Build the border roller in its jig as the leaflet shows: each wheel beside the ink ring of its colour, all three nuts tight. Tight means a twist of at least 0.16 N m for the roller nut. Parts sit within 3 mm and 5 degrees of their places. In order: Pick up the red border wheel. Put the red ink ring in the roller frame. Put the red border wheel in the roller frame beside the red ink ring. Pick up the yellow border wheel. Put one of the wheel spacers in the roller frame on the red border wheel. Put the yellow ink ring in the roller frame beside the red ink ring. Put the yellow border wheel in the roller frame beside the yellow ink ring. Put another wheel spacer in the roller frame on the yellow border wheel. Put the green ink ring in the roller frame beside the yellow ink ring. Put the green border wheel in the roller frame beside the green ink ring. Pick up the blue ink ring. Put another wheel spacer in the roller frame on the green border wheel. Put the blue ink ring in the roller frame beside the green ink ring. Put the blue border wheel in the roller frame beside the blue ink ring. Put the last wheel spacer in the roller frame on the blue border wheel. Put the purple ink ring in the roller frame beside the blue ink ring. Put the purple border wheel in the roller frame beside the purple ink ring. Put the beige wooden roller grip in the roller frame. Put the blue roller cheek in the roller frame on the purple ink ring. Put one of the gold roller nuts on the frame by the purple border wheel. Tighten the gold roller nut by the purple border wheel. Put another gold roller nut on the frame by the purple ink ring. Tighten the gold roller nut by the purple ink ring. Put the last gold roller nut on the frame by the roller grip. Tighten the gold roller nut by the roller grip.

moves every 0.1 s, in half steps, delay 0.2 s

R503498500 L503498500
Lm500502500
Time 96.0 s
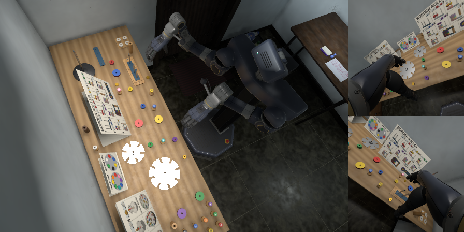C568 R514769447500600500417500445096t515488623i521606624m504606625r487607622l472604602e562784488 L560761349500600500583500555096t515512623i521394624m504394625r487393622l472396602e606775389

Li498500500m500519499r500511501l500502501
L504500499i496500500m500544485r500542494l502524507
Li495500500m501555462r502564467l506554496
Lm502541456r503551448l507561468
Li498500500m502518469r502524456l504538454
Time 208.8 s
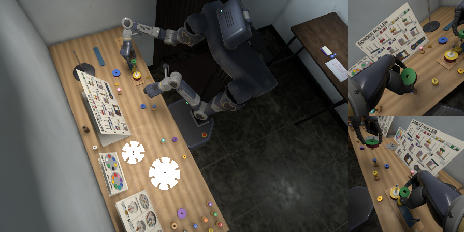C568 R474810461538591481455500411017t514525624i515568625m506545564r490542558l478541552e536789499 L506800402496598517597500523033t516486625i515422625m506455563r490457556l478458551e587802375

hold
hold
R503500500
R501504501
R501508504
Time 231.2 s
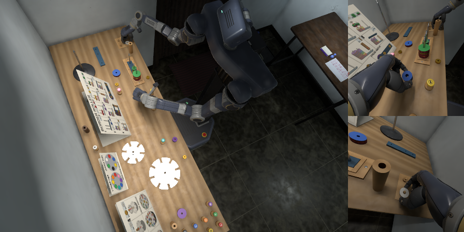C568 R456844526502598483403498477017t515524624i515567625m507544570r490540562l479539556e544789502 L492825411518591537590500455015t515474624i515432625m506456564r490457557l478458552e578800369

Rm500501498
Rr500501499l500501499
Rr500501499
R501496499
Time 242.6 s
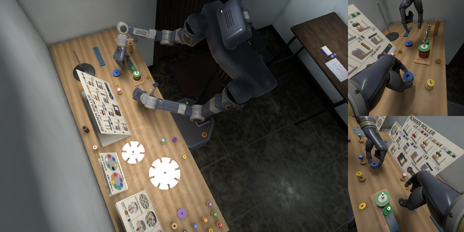C568 R458813454529594483449500414025t515519625i515575626m507543574r490540566l478539560e526786496 L491825411518591537590500455015t515474624i515432625m507456564r490457557l478459552e579800369

R445570520493528493500e475490490
R461574517494524497500
R480564511497516500500
R496548501
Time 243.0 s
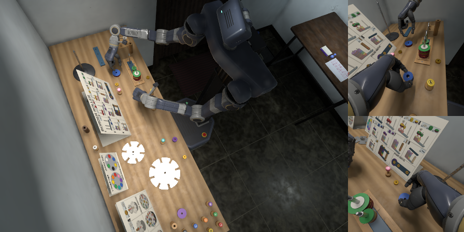C568 R444828458531591472431500427025t515519625i515575626m507543574r490540566l478539560e520784493 L491825411518591537590500455015t515474624i515432625m507456564r490457557l478459552e579800369

R503524500500502500500
R504506499
hold
hold
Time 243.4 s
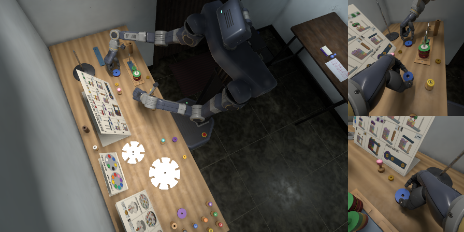C568 R442836459530590469428500431025t515519625i515575626m507543574r490540566l478539560e520784492 L492825411518591537590500455015t515474624i515432625m507456564r490457557l478459552e579800369

hold
Rt500492500i500507500
R503498500t500485500i500515500
hold
hold
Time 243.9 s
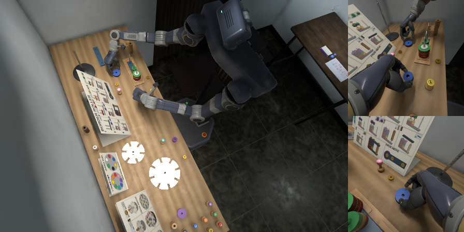C568 R442836459530590469428500431030t515516625i515578626m507543574r490540566l478539560e520785492 L491825411518591537590500455015t515474624i515432625m507456564r490457557l478459552e579800369

Lt500491498
hold
R504508499501500501500
R504522499
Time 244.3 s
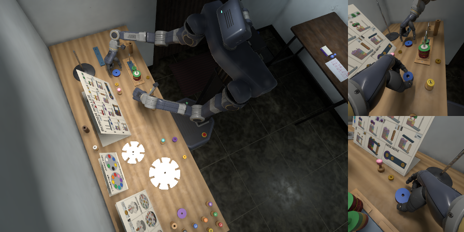C568 R442836459530590469428500431047t515504625i515589626m507543574r490540566l478539560e520785492 L491825411518591537590500455015t515474624i515432625m507456564r490457557l478459552e579800369

R504532499
R501532499
R503524497
hold
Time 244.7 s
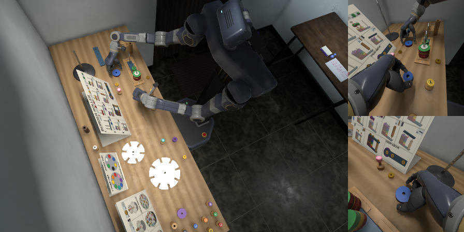C568 R442841459529591469428500431047t515504625i515589626m507543574r490540566l478539560e520785491 L492825411518591537590500455015t515474624i515432625m507456564r490457557l478459552e579800369

R503500500
hold
hold
hold
